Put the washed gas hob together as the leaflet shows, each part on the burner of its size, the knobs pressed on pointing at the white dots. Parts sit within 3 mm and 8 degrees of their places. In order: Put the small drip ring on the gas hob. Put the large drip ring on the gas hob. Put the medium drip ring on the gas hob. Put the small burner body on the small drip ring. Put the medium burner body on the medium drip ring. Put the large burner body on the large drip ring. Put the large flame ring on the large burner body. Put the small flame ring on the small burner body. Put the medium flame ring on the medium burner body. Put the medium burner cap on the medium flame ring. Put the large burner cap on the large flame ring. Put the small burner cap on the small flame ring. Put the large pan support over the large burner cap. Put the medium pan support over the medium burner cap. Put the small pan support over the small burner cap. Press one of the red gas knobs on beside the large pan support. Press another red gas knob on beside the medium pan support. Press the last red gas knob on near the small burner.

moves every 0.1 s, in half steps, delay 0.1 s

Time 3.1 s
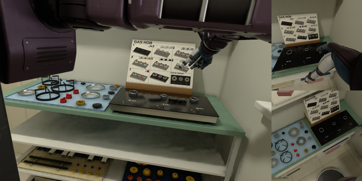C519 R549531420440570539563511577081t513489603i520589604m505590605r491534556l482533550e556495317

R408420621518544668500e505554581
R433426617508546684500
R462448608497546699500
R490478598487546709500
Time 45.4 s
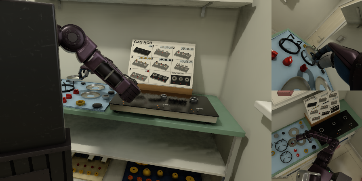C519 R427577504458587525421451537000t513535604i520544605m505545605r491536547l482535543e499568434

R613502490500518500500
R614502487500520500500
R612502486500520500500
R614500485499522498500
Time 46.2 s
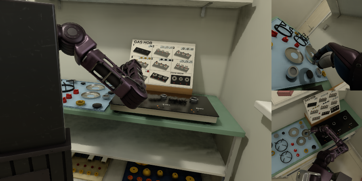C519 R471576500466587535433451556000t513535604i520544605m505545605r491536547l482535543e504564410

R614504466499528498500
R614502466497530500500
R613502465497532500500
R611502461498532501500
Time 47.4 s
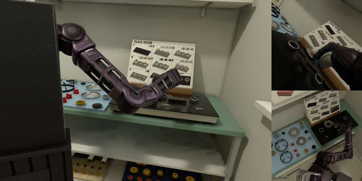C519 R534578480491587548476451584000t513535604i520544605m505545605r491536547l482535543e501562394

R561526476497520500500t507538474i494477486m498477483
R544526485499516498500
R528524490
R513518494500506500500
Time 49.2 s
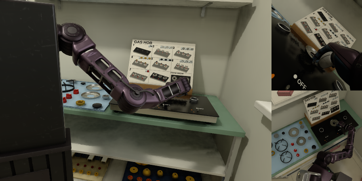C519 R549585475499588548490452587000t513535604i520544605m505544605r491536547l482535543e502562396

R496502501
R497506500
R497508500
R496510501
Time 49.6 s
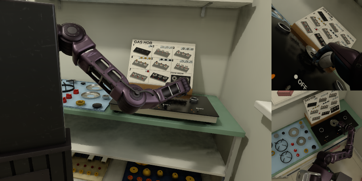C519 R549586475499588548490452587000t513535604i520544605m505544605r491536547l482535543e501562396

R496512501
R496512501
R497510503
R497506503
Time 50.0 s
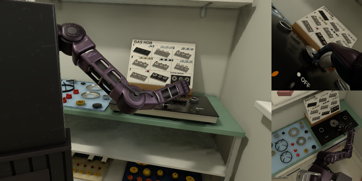C519 R548588475499588548490452587000t513535604i520544605m505544605r491536547l482535543e501563397

hold
hold
R497502500
Rt505530483i496482490m498482487
R498502501t501511496i499494497m499493496
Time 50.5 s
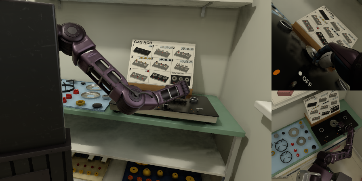C519 R548589475499588548490452587000t513535604i520544605m505544605r491536547l482535543e501564397

R498500501t500499500i500501500m500501500
Rt500497500i500503500m500503500
Rt500496500i500505500m500505500
Rt500492500i500507500m500507500r500500503l500499503
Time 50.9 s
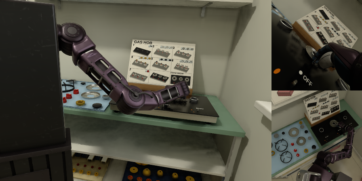C519 R549590475499588548490452587001t512533604i520546605m505547605r491536547l482535543e501564398

Rt500492500r500499503
Rt500492500m500503500r500498506l501498505
Rt500492501i500501500r500500503l500499502
Rr500500503l501498503
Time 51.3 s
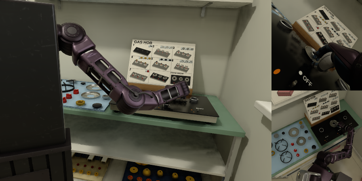C519 R548589475499587548490452587012t513528603i520553605m505553605r491535550l482534546e501564398

Rt500491502i500501500m500502500r500500502
R497498500t500491502l501499502
R498496501t500489502i500502500r500500502
R498492501
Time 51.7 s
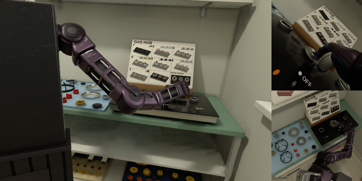C519 R548589475499587548490452587016t513525604i520554605m505554605r491534554l482532549e501564398

R498486501499500498500t500491501m500501500r500500501l500501501
R496476501496500498500
R496470501493500498500t500499500
R494470502490500498500t500505500
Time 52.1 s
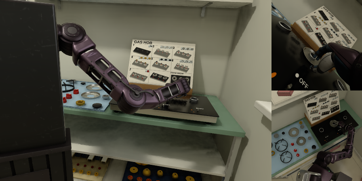C519 R549586475499588547490453588026t513516605i520555605m505555605r491534555l482533550e501563397

R497476503492500499500t500507500
R497486503494500499500
R497494503497500500500
hold
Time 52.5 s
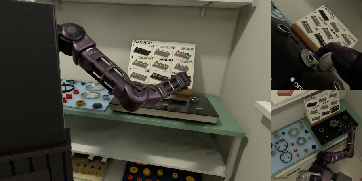C519 R548582475500591543490458590020t513523605i520555605m505556605r491534555l482533550e503559395

hold
R491488508500496500500t500501500m500499500
R479478515500494500500
R459472526497488500500
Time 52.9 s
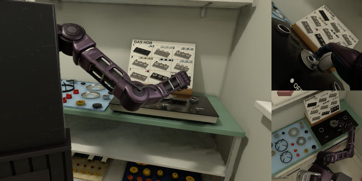C519 R548581476499591542488458590019t513523605i520555605m505555605r491534555l482533550e504559395

R441472532497484500500
R422472543494480499500
R407472550494478499500
R396476553492476499500
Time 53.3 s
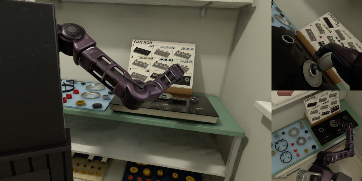C519 R536576482495592539479460589018t513524605i520555605m505555605r491534555l482533550e504558395

R392482552492476499500
R392488552492478499500
R392492554493478498500e517486530
R393496556493478498500
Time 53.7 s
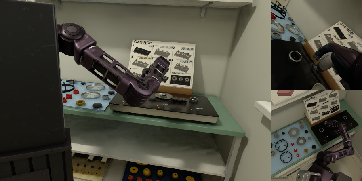C519 R516573492491594533465466587018t513524605i520555605m505555605r491534555l482533550e507556398

R393500556492478496500
R395502558493480498500
R396502562493480498500
R396504562492480496500
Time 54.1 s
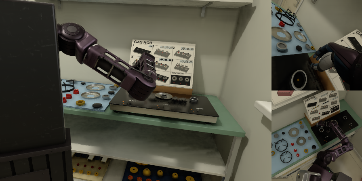C519 R496573502489596527453471583018t513524605i520555605m505555605r491534555l482533550e510553407

R396506562492480496500
R397508563492482496500
R402510567492482496500e513452601
R403514571493482495500
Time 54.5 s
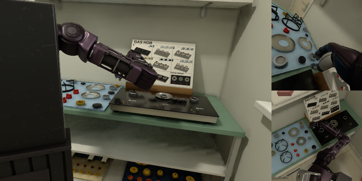C519 R477575514488597520442477578018t513524605i520555605m505555605r491534555l482533550e514548423

R408520570495484497500
R427520557496488498500e498416599
R449518542499492498500e495424576
R466516528499496498500e489456553
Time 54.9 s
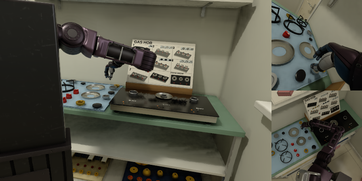C519 R461579525489598514434482573018t513524605i520555605m505555605r491534555l482533550e515535444

R470514527499496498500
R466518528499494498500
R455538534499494498500
R448560537499494498500
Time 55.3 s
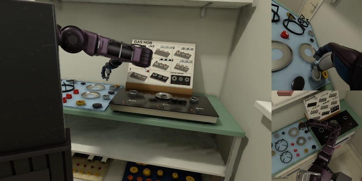C519 R455583531490599512431484571018t513524605i520555605m505555605r491534555l482533550e511533453

R453574531499494498500
R468574521
R485564510
R493554504
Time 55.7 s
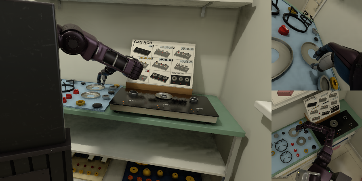C519 R447596536490599511428485568018t513524605i520555605m505555605r491534555l482533550e501549458

R497540500
R499528498
R500514500
hold
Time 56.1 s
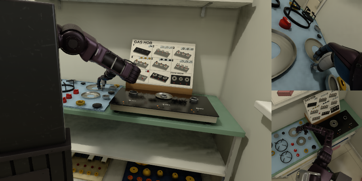C519 R447603537490599511429485568018t513524605i520555605m505555605r491534555l482533550e498554458

hold
hold
Rt499506500i500495500m500496500
hold
Ri500495500m500495500
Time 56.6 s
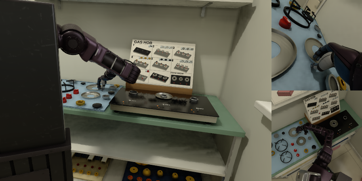C519 R447603537490599511429485568014t513526605i520553606m505553605r491534555l482533550e498554458

Rt500506500i500494500m500495500
Rt500506500i500495500m500495500
Rt500506500i500494500m500495500
Rt500502499i500495500m500499500
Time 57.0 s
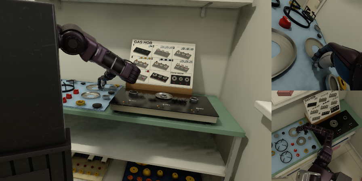C519 R447603537490599512429485568002t513532605i520547606m505548605r491534555l482533550e498554458

Rt502519492i498491496m500492496r500500499l500500499
Rt505535479i496483490m499485490r500500498l500500498
Rt508544467i494478486m498480486
Rt508542468m498481487r500500498l501500498
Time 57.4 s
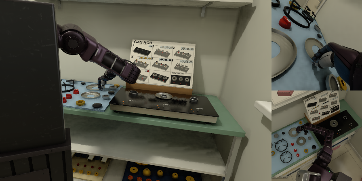C519 R447604537490599512429485568000t512534605i519545605m505545604r491534554l482533549e498554458

R499500498499500498500t508542469r500500498l501501498
Ri495479488r500500498
Rr500500498l500500498
hold
R499498498500500500500t505537475i496483491m498484490r500500498l500500498
R499492498503500503500t504534479i496484492m498486492r500500498
R499484498508500506500l500501498
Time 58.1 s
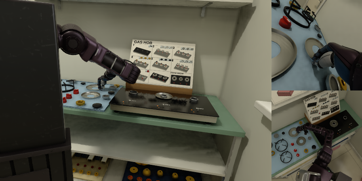C519 R447604537490599511429485568000t514534604i520544605m506545604r492534550l482533545e498554458

R500472497513500513500r500501498
R502462496520500518500
R502452493522500521500
R502448490522500521500t503533480m496484491r500501499l500501499
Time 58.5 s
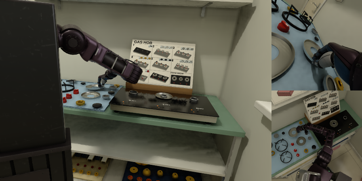C519 R447599537483597519430475567000t514535604i520545605m508546605r492535548l482534543e501553455

R502448490518500519500m496483489
R502450490515500516500t505533479i495482490m496480487
R501456489510500512500t507535476i495480489m496477484
R501462489508500509500t508538472i494478487m497475482
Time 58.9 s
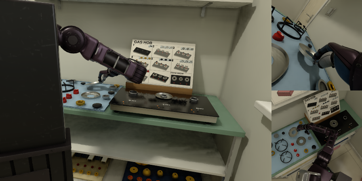C519 R448589535471591530434458563000t511537603i520545605m506548606r492536547l482535543e505551450

R500470490
R499478493503500503500t509538472
R499486496
hold
